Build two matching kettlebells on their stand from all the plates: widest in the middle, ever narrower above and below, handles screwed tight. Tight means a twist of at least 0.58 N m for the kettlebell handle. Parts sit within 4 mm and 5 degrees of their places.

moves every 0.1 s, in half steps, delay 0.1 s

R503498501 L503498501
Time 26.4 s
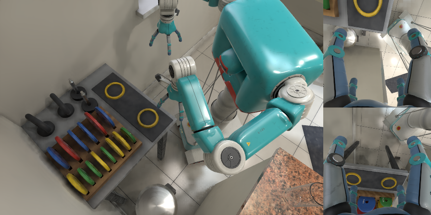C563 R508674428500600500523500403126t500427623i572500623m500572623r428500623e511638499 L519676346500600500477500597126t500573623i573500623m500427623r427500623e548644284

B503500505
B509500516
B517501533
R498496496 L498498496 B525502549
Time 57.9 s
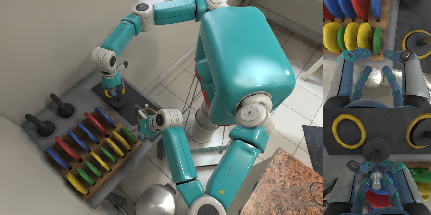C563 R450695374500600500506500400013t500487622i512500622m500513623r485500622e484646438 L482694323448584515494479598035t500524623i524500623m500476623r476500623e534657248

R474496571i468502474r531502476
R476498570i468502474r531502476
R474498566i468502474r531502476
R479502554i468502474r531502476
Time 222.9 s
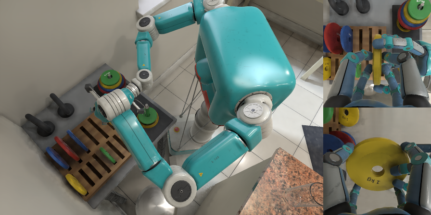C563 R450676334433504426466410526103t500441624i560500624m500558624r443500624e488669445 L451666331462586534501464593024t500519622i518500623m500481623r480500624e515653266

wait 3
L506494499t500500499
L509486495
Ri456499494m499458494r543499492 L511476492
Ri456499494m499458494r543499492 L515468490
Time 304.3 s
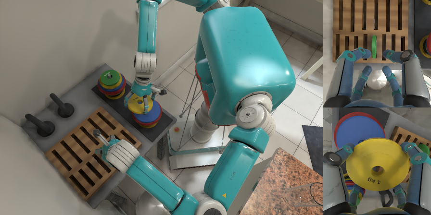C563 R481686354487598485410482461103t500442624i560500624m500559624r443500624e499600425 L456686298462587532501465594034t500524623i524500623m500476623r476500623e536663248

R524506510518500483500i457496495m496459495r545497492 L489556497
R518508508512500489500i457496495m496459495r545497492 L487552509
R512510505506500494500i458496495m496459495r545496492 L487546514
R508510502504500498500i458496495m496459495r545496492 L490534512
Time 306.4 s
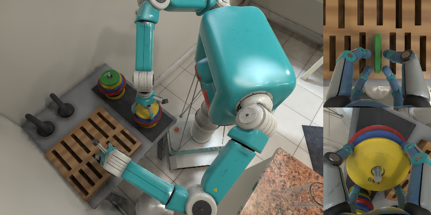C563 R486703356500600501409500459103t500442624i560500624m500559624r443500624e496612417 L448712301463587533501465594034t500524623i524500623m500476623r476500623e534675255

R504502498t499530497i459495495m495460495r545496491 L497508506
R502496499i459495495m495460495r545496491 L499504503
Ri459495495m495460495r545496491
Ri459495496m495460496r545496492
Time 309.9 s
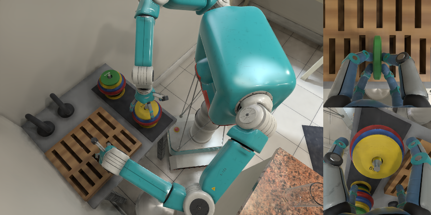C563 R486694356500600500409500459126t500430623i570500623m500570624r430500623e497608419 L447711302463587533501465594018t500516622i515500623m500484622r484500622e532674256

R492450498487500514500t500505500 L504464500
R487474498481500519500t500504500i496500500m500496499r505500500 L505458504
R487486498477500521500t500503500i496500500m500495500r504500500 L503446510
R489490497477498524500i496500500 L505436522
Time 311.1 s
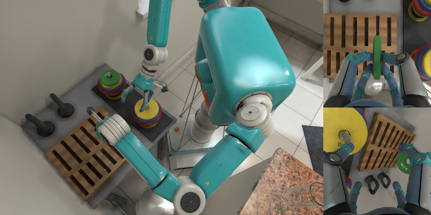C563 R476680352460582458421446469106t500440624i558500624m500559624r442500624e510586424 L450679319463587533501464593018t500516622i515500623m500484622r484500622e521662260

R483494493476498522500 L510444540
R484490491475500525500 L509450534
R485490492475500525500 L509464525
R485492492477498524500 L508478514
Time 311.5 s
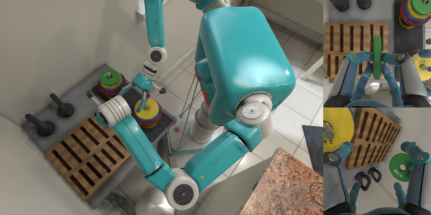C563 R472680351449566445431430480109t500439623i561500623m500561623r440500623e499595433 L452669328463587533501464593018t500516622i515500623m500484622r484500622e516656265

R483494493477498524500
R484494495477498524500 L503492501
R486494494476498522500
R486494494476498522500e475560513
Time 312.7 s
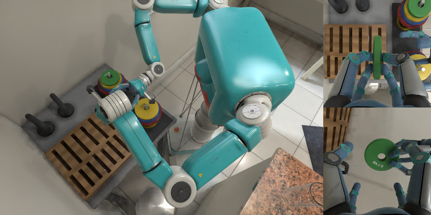C563 R460677346433504426472406521109t500439623i561500623m500561623r439500623e484633443 L452667330463587533501464593018t500516622i515500623m500484622r484500622e515655266

hold
hold
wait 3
R502498499
hold
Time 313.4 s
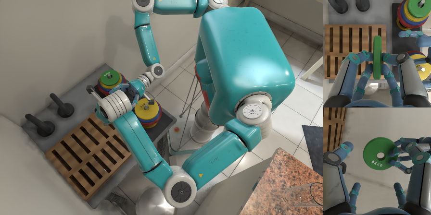C563 R460676346433500426474406524109t500439623i561500623m500561623r439500623e484635443 L452667330463587533501464593018t500516622i515500623m500484622r484500622e515655266

R504498500
hold
hold
R497494495
R491492487
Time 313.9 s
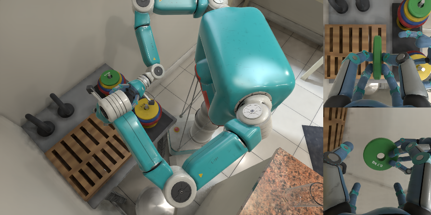C563 R460677346433500426474406524109t500439623i561500623m500561623r439500623e484635443 L452667330463587533501464593018t500516622i515500623m500484622r484500622e515655266

R483488477
R478488471
R478490471
R480492475
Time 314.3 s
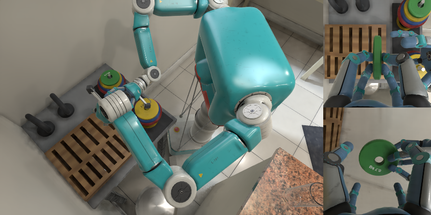C563 R456675340433500426474406524109t500439623i561500623m500561623r439500623e484635440 L452667330463587533501464593018t500516622i515500623m500484622r484500622e515655266

R481494476
R481496478e501524493
R485498481
R489496488
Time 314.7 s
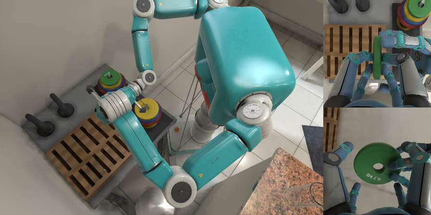C563 R451675335433500426474407524109t500439623i561500623m500561623r439500623e484638437 L452667330463587533501464593018t500516622i515500623m500484622r484500622e515655266

R496496493
hold
hold
hold
Rt500507500i495500500m500495500r506500500
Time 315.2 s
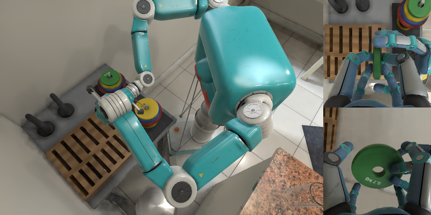C563 R450675334433500426474406524109t500439623i561500623m500561623r439500623e484639436 L452667330463587534501464593018t500516622i515500623m500484622r484500622e515655266

Lt500478486i468501476m500532477r532501475
Rt500505500i495500500m500495500r506500500
Ri495500500m500495500r506500500
Ri495500500m500495500r506500500
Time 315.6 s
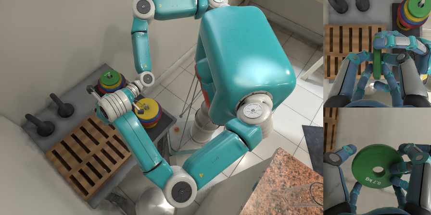C563 R450675334433500426474406524097t500445623i556500623m500556623r445500623e484639436 L452667330463587533501464593018t500516622i515500623m500484622r484500622e515655266

Rt500501500i495500500m500495500r506500500
Rt500502500i494500500m500495500r506500500
Rt500503500i499500500m500499500r501500500
R503498501t500504500
Rt500504500
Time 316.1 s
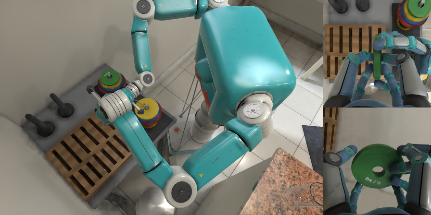C563 R450675334433500426474406524092t500447623i553500623m500552623r450500623e484639436 L452667330463587533501464593018t500516622i515500623m500484622r484500622e515655266

Rt500504500
Ri492500500m500493500r507500500
Rt500514499i476500498m500476498r524500497
Rt500525496i461500492m500461492r538500491
Rt500528494i457500489m500457489r541500488
Rm500458489
R503496501
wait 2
L503496501t500488494i482501490m500518491r518501490
Lt500499500i499500500m500501500r501500500
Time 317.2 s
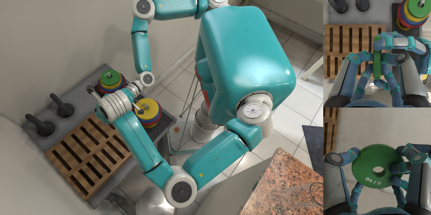C563 R450675334433500426474406524085t500452623i551500623m500551623r452500623e484639436 L452667330463587534501464593018t500516622i515500623m500484622r484500622e515655266

Lt500501500i501500500m500499500r499500500
Lt500502500i502500500m500498500r498500500
Lm500499499r499500499
Lt500501499
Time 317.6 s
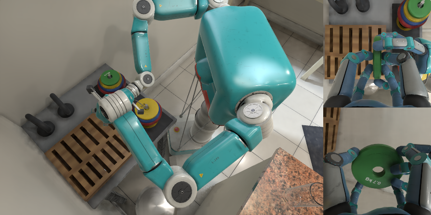C563 R450675334433501426473407523085t500451623i551500623m500550623r452500623e484640436 L452667330463586534501464593024t500519623i518500623m500481623r480500623e515655266

hold
Li500500499
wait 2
L504492498
L509484495
L511476492
L515468490
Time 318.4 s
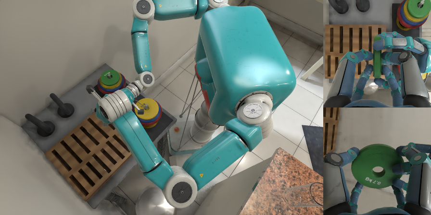C563 R450675334433500426474406523085t500451623i551500623m500550623r452500623e484640436 L452666330463586534501464593025t500519622i518500622m500481623r480500622e515654265

L518462486r501500500
L519460485i501500500m500499500
L520462482499498498500t500501501i502500501r500500501
L519466476499494498500r499500501e508490489
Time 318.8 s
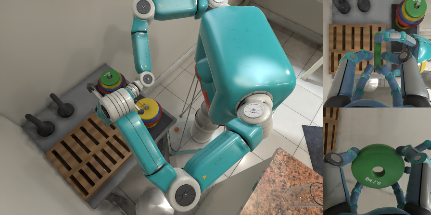C563 R450675334433500426474406523085t500451623i551500623m500550623r452500623e484640436 L455659327463586534501464593025t500519622i518500622m500481623r481500622e516651263

L517480473501488497500t500510501i510500501m500490501r490500501
R505496502504500498500 L513502473502478495500t500518500i518500500m500482500r482500500
R509496504508502494500 L509516470502470490500t500517500i518500500m500481500r482500500
R514494509510502490500 L506524469503466489500t500511500m500487500
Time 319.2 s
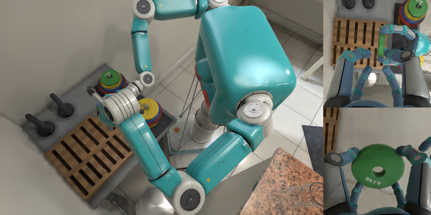C563 R450675334433502426473406522085t500451623i551500623m500550623r452500623e484639436 L458656321462587530491464593042t500529623i527500623m500473623r473500623e519649260

R517492511515500485500 L507528467503464489500
R519494515520500482500 L507530467503466489500r497500500
R523494517523502479500 L507530467503466489500
R525496516523502479500e512434498 L507528467502466490500
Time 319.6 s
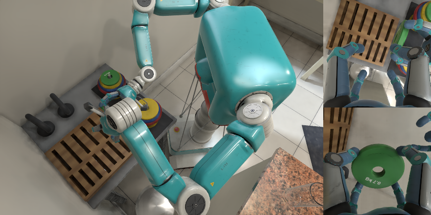C563 R453676336434517427463408512085t500451623i551500623m500550623r452500623e485631438 L459662314462590523464463586065t500539623i539500623m500461623r461500623e522651257

R525494516523500479500 L504528466502466490500
R523496517523500479500 L505528468503466489500
R523494517523502479500 L505526468503466489500
R526498515523502479500 L506528465502464490500
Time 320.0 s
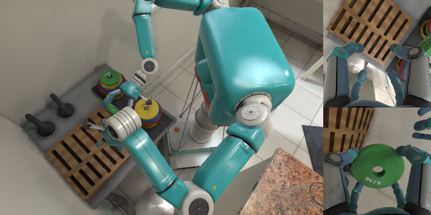C563 R457676340438540433449414497085t500451623i551500623m500550623r452500623e488617437 L460669306465592515441465573066t500539623i539500623m500461623r461500623e525654254

R526498515523502479500e528434480 L505528463502464490500
R525500516522502477500 L506530465503466489500
R526500515522502477500 L505530468503466489500
R527502517523500479500 L504530466502466490500
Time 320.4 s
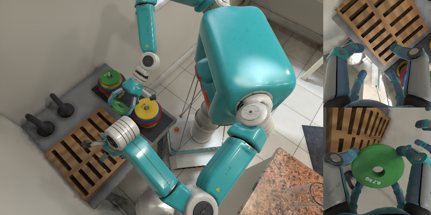C563 R463678344445561442435426483085t500451623i551500623m500550623r452500623e494604433 L461676298469595509421470553066t500539623i539500623m500461623r461500623e528656252

R526500515523500479500e547444466 L504528466502466490500
R528504514523502479500 L506528465503466489500e512498489
R530502513523502479500 L506528465503466489500
R531504515523502479500 L504526466502466492500
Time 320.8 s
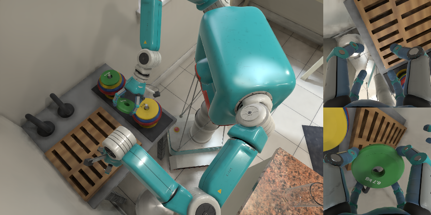C563 R468680347457578455424441472085t500451623i551500623m500550623r452500623e503593426 L462684291476597503408476530066t500539623i539500623m500461623r461500623e531657251

R529506516523502479500 L505530468502466490500
R533510514522502477500 L504530466503466489500
R533508514522502477500 L504528466503466489500
R534508516523500479500 L504526466502466490500
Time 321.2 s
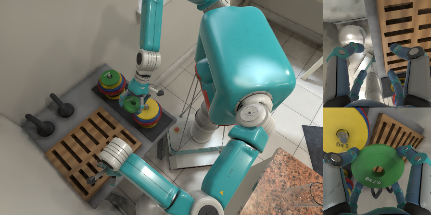C563 R475683350470590470415460465085t500451623i551500623m500550623r452500623e502594425 L462691283483599500402483505066t500539623i539500623m500461623r461500623e533659249

R535510515523500479500 L504528466502466490500
R534510513523502479500 L504530466502466490500
R531508511521502480500 L504530466502466490500
R528506510519500481500e496520484 L504528466503466489500
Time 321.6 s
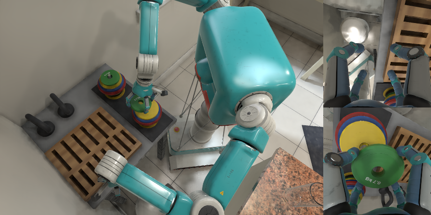C563 R482687354485598486410481461085t500451623i551500623m500550623r452500623e499600424 L463698276491600499403491479066t500539623i539500623m500461623r461500623e533661249

R523508508515500485500 L505524470502470492500
R514510506510500490500 L505520475502476495500
R509512504 L503514480502482495500
R505514504 L502508487500488496500
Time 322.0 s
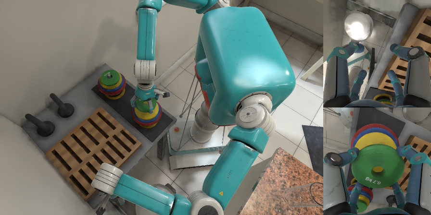C563 R487690356497600498409496459085t500451623i551500623m500550623r452500623e498604421 L464704269498600499409498458066t500539623i539500623m500461623r461500623e534663249

R502510504 L502500495499494498500
R503500501500500500500 L502498499500498500500
L503496501
hold
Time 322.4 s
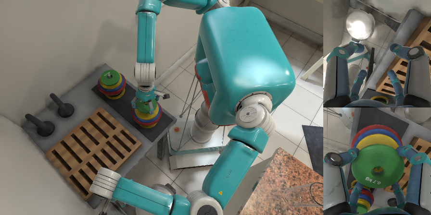C563 R487694356497600499409497459085t500451623i551500623m500550623r452500623e497606420 L464705267500600500412500452066t500539623i539500623m500461623r461500623e534663250

hold
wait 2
R500490500
hold
hold
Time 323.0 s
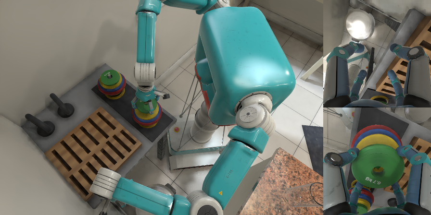C563 R487693356498600499409497459085t500451623i551500623m500550623r452500623e497606420 L464705267500600500412500452066t500539623i539500623m500461623r461500623e534663250

hold
R503498501
R504506500499500498500
R504514500
R503518501
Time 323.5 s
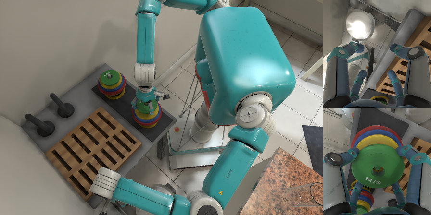C563 R487695356498600498409498459085t500451623i551500623m500550623r452500623e497607420 L464705267500600500412500452066t500539623i539500623m500461623r461500623e534663250

R503520501
R503520501e500508491
R502514499
R503508501
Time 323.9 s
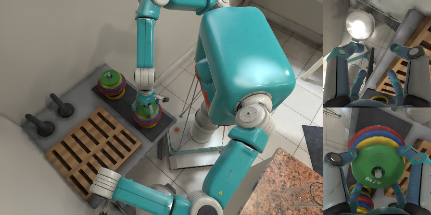C563 R487701356498600498409498459085t500451623i551500623m500550623r452500623e496610419 L464705267500600500412500452066t500539623i539500623m500461623r461500623e534663250

R503502501
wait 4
R503498501
R504500500
hold
hold
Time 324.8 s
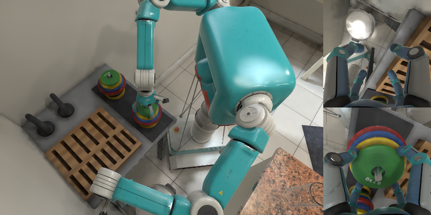C563 R487702356499600498409498459087t500451623i552500623m500551623r451500623e496611418 L464705267500600500412500452066t500539623i539500623m500461623r461500623e534663250

Rt500514499i478500498m500478498r522500497
Rt500500501i500500501m500500501r500500501
Rt500498500i501500500m500501500r499500500
Rt500498500i502500500m500502500r498500500
R503500501t500497500i503500500m500503500r497500500
Rt500492500i508500500m500507500r492500500
Rt500489500i509500500m500510500r488500500
Ri505500500m500506500r488500500
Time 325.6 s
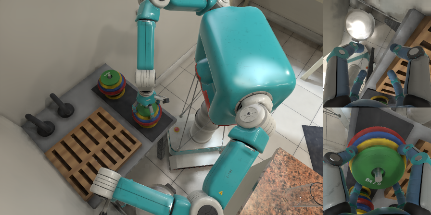C563 R487702356498600498409498459096t500446623i556500623m500556624r447500623e496611418 L464705267500600500412500452066t500539623i539500623m500461623r461500623e534663250

Rt500497500m500502500r495500500
Rr500500499
Rr502500500
hold
hold
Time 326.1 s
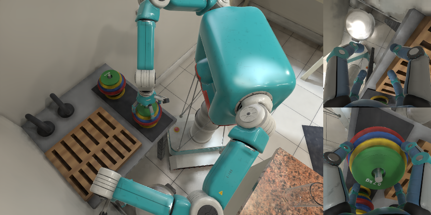C563 R487702356498600498409498459109t500439623i561500623m500562624r439500623e496611418 L464705267500600500412500452066t500539623i539500623m500461623r461500623e534663250

hold
R503490501
R501480502
R503466501502500499500
R502456499
R502452499502500499500
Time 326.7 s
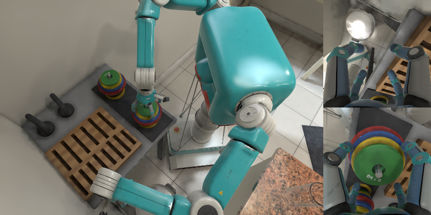C563 R487699357499600499409498459109t500439623i561500623m500562624r439500623e496609419 L464705267500600500412500452066t500539623i539500623m500461623r461500623e534663250

R502452499501500497500
R502464499
R500476500502500499500
R501486502
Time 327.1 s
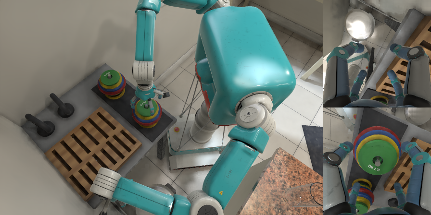C563 R487690356500600499409500459109t500439623i561500623m500562624r439500623e497606421 L464705267500600500412500452066t500539623i539500623m500461623r461500623e534663250

hold
hold
hold
Re495508503
Re479532516
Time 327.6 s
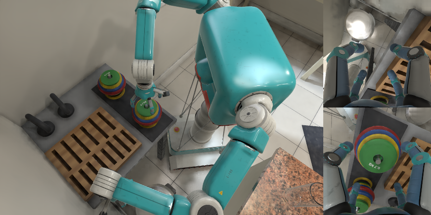C563 R487689356500600500409500459109t500439623i561500623m500562624r439500623e497605421 L464705267500600500412500452066t500539623i539500623m500461623r461500623e534663250

Re466554525
Re466566525
Re468572521
Re473576517
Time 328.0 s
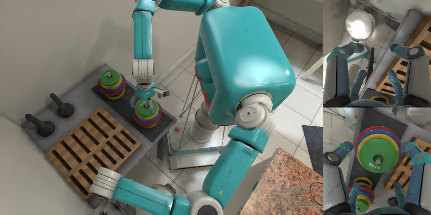C563 R487689356500600500409500459109t500439623i561500623m500562624r439500623e491615425 L464705267500600500412500452066t500539623i539500623m500461623r461500623e534663250

R502496499e479580511
Re485582506 Le500504500
Re491582500
Re496582497 Le501496497
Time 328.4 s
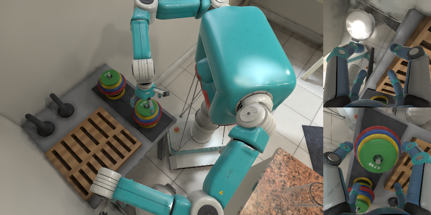C563 R487689356500600500409500459109t500439623i561500623m500562624r439500623e487632428 L464705267500600500412500452066t500539623i539500623m500461623r461500623e534663250

Re503582494
Re508572489
hold
hold
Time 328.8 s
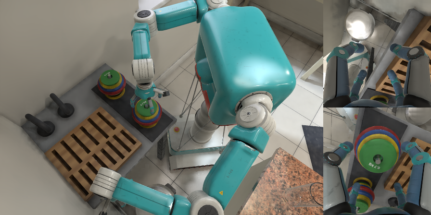C563 R487689356500600500409500459109t500439623i561500623m500562624r439500623e487649427 L464705267500600500412500452066t500539623i539500623m500461623r461500623e534662250

hold
hold
hold
R503498510500502500500
